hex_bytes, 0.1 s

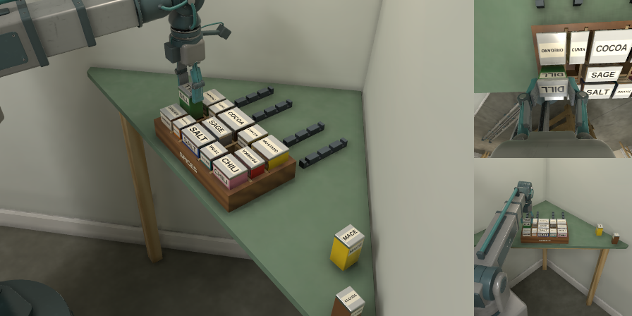R -105 592 902, 0 100 0, 58 0 -81, 49. Camera 711, 0 66 75, 100 0 0

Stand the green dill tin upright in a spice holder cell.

800800819800800800979
